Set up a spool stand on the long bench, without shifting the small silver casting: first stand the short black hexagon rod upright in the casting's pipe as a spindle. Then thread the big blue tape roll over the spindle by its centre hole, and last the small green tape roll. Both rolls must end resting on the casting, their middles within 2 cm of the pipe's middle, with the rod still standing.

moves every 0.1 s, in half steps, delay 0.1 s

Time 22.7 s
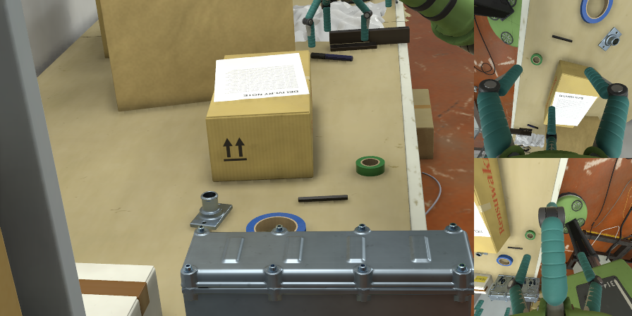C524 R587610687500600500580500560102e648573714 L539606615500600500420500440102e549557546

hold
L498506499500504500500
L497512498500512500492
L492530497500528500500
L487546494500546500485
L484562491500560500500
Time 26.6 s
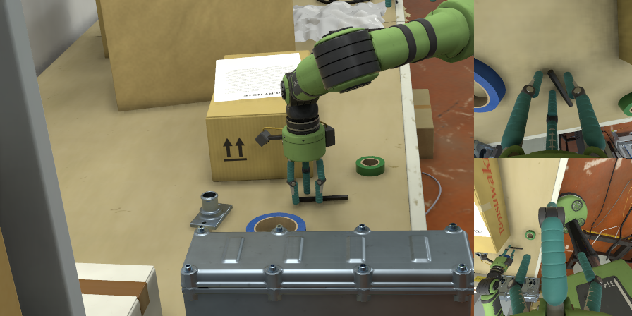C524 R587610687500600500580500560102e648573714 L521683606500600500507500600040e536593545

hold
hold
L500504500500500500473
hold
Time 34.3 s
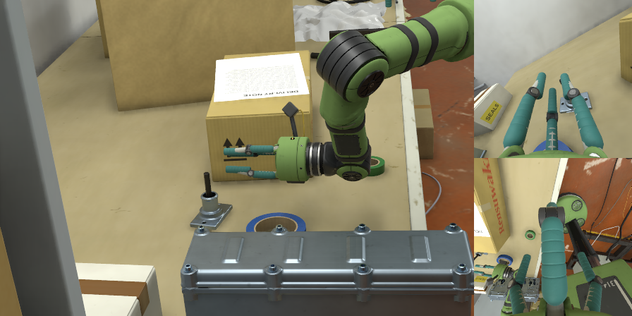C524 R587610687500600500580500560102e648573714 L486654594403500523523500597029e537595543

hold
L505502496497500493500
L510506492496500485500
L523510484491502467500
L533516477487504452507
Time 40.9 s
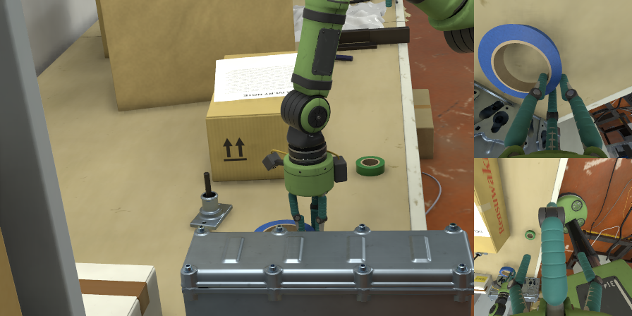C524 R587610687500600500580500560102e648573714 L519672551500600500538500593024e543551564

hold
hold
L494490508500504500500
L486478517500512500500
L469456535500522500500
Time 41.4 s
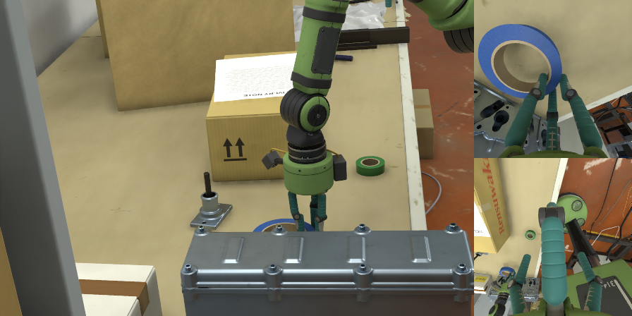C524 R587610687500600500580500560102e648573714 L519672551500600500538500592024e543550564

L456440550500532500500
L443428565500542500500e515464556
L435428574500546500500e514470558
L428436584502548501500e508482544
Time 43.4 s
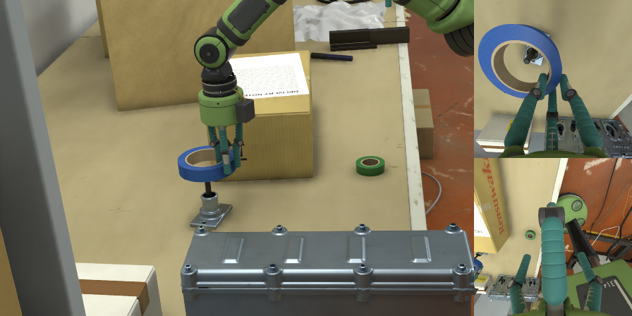C524 R587610687500600500580500560102e648573714 L484655591500600500590500543024e537554576

L500576500
L500584500
L500582500501500503500
L500574500
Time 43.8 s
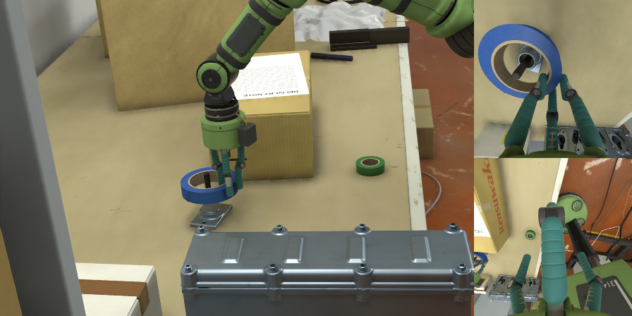C524 R587610687500600500580500560102e648573714 L484668591501600500590499543024e532561577

L500558500
L501542498
L500528500
L502518501
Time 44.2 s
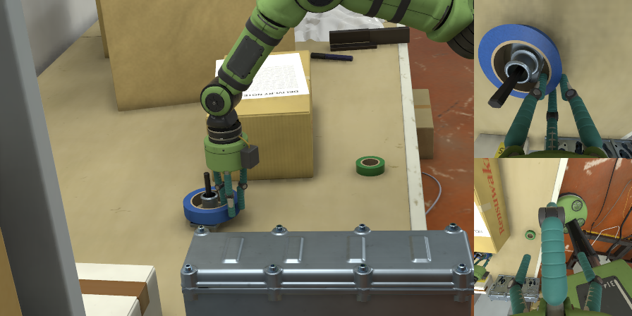C524 R587610687500600500580500560102e648573714 L484678591500600500590500543024e529568578

hold
hold
hold
hold
L500502500501500498514
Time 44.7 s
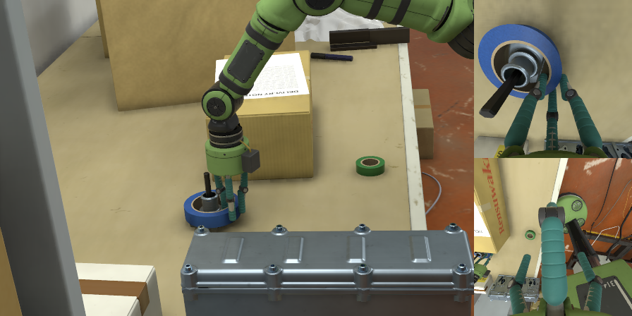C524 R587610687500600500580500560102e648573714 L484680591499600500590501543024e528570578

L500502500501500498508
hold
hold
L500494500
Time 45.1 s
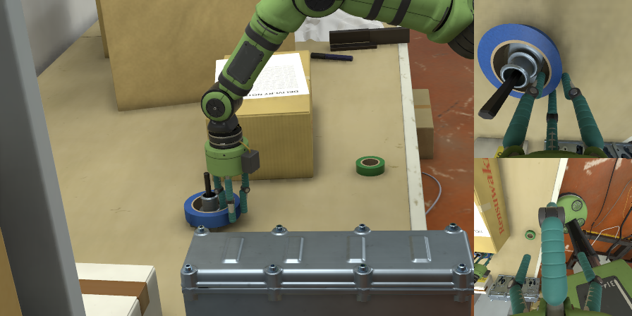C524 R587610687500600500580500560102e648573714 L484680591500600501590500543032e528570578

L500486500
L501466498
L505442496
L514418490e532434495
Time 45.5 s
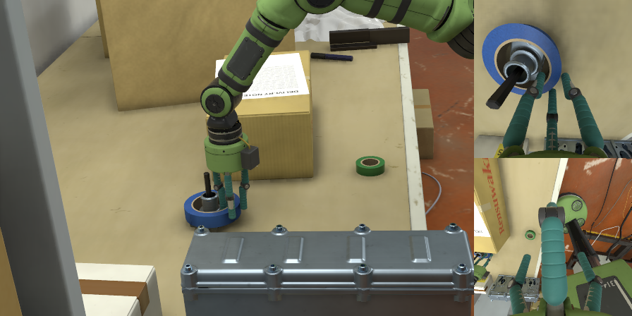C524 R587610687500600500580500560102e648573714 L484677591500600501590500543032e529569577

L528400480e547416488
L535402478e552418485
L531420480498500499500e546436483
L522450486
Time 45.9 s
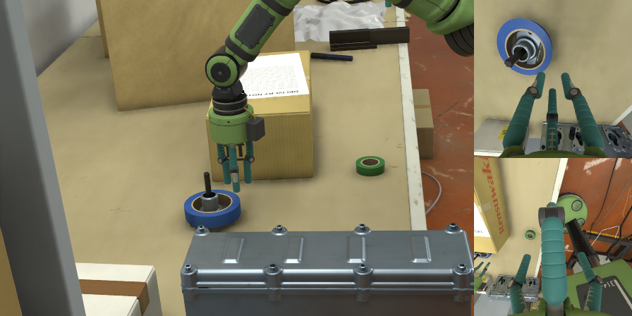C524 R587610687500600500580500560102e648573714 L488661588499600501590500543032e536556575

L508476491
hold
hold
L500500500
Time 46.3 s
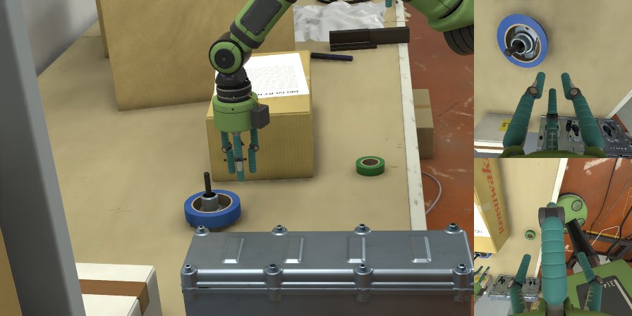C524 R587610687500600500580500560102e648573714 L490656587500600500590500543032e539551574

hold
L504500501
L514500505499504502500
L532500510499508502512e514482500
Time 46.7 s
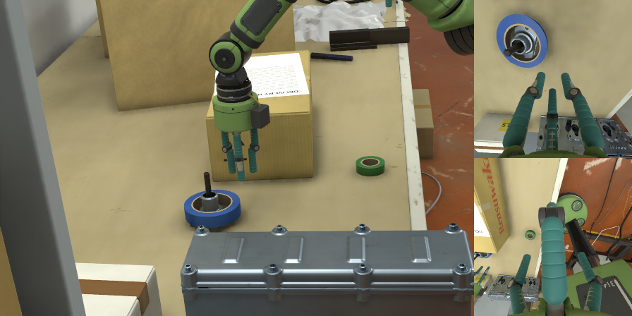C524 R587610687500600500580500560102e648573714 L490656587500600500590500543032e539551574

L563500521496514502500e526472494
L594498533494520501521e534464489
L616498543493526503500e539458495
L624500549493528503511e538460504
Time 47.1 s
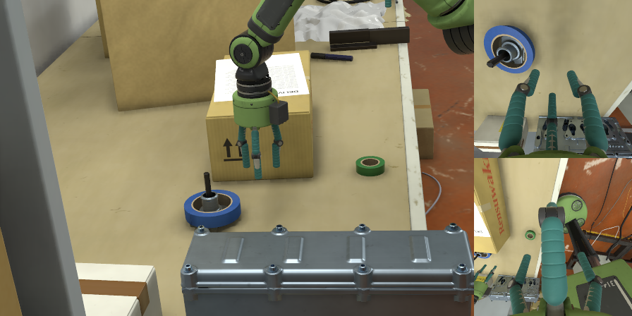C524 R587610687500600500580500560102e648573714 L501656591499600498594502535053e543547573

L626504553492530504500e534464518
L625504559492530502511e526470530
L622506562492530502500e516478533
L620508565492530502509e505492532
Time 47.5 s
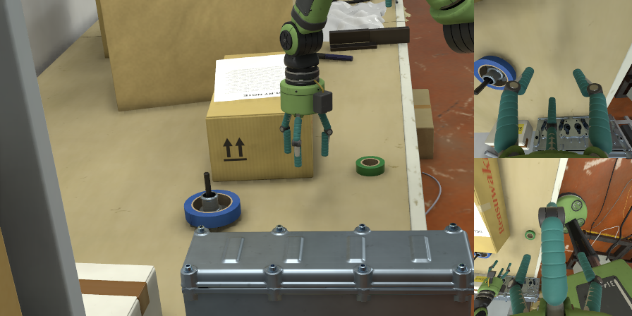C524 R587610687500600500580500560102e648573714 L523657600496600494598505517073e549540576

L617514570493530503500e487506540
L611522576493530503508e468524553
L597534586493528503500e447546570
L585546592493528503500e434572586
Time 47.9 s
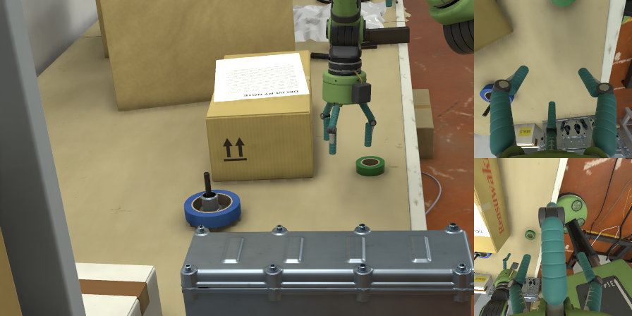C524 R588609687500600500580500560102e648573714 L543659612492599489600508499088e548540584

L564558597494524501500e430592595
L548564596497520501500e434604593
L529558578498514499500e449594571
L516544555500510500500e463576543
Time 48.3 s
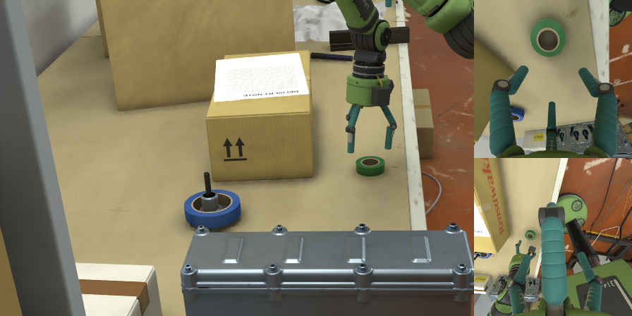C524 R587610687500600500580500560102e648573714 L554668628489598487598509484088e538553600

L506526531e479546517
hold
hold
hold
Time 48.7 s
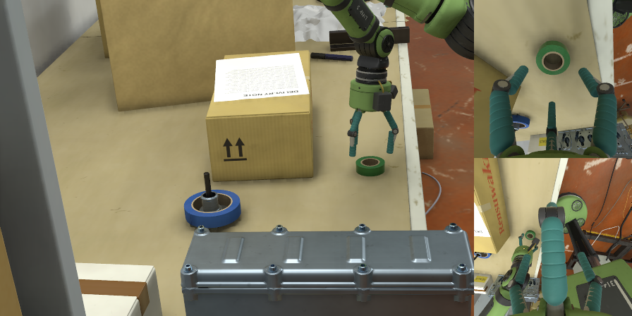C524 R587610687500600500580500560102e648573714 L555673633488598487598509481088e533563606

hold
L500506500
L498512499e489520498
L498524499e481538496
L500534500e476552496
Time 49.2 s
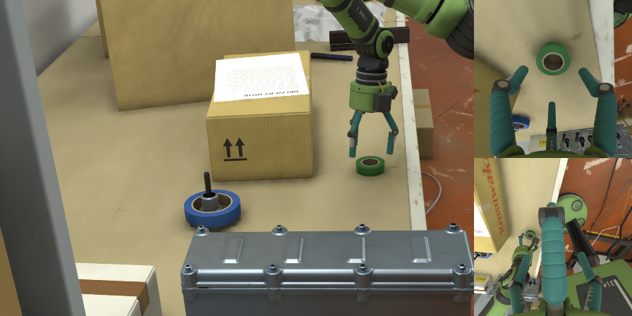C524 R587609687500600500580500560102e648573714 L555674633489598487598509481088e533564606

L500538500e478552497
L500534500e484546499
L499524502e488530499
L500514500
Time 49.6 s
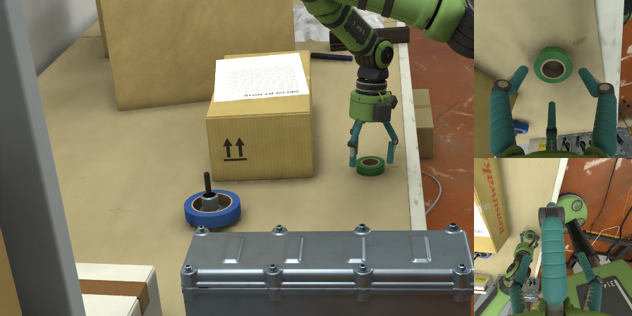C524 R587610687500600500580500560102e648573714 L555679633489598487598509481088e529572605

L500508500
hold
hold
hold
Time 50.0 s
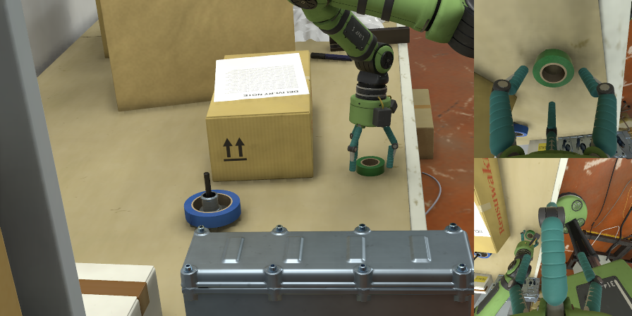C524 R587610687500600500580500560102e648573715 L555681633488598487598509481088e528575606

L500500500500500500470
hold
hold
hold
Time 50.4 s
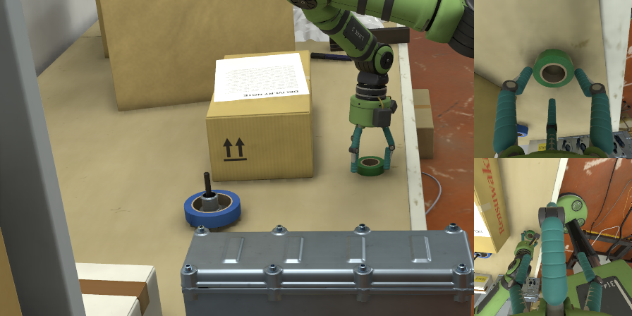C524 R587610687500600500580500560102e648573715 L555681633488598487598509481071e528575606

L500494500
L500486500
L500472500
L500456500
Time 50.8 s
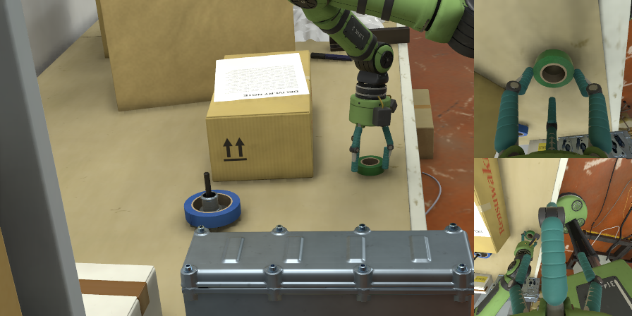C524 R587610687500600500580500560102e648573715 L555681633489598487598509481070e528574605

L500450500
L500456500
L503470499
hold
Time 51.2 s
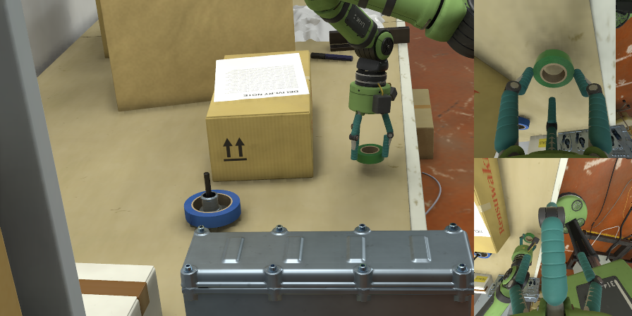C524 R587610687500600500580500560102e648573715 L555673633489599487598509481070e529569601

hold
hold
hold
L490490490500506500500
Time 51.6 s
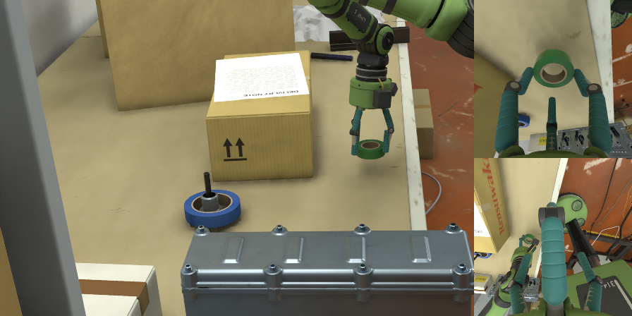C524 R587610687500600500580500560102e648573715 L555671633489598487598509481070e529568600

L478478480500514500500
L458456459500530500500
L441440440500542500500
L433434432500548500500
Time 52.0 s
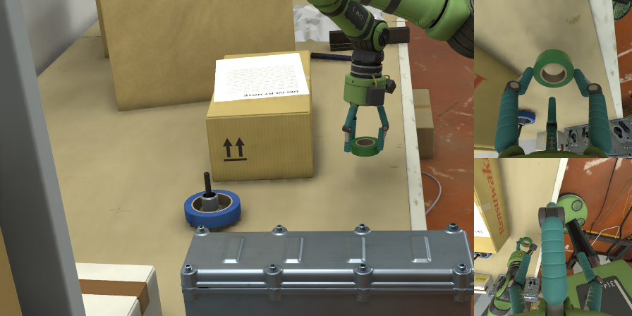C524 R587610687500600500580500560102e648573715 L550667629487599489595509471070e529566593

L431438434497548501500e518528328
L436448442497546501500
L440458454497542501500
L441466462497536501500e525560400
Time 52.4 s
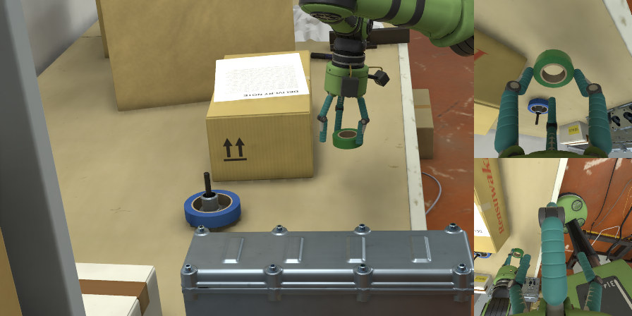C524 R587610687500600500580500560102e648573715 L539656618485599493583509445070e532569564

L442472468497534501500e525542425
L431474467497540501500e532504442
L408474461499548502500
L385478460499554502500
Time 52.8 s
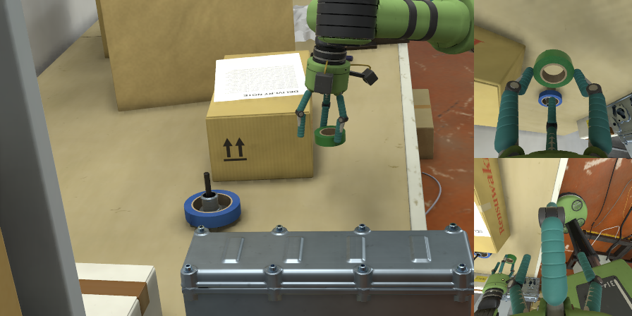C524 R587610687500600500580500560102e648573714 L528652613484599496569508428070e537576549

L368484466501558503500
L361494473501560503500
L359502476499560502500
L358508478499558502500
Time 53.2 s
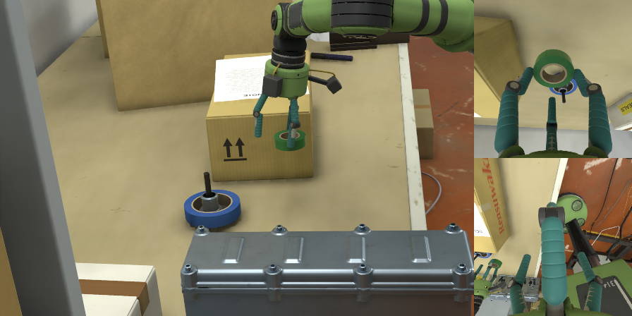C524 R588610687500600500580500560102e648573715 L507649607483599502541509409070e541572544

L358510480499556502500
L365512481501552503500
L375512480501548503500
L393516480499540502500e468650536
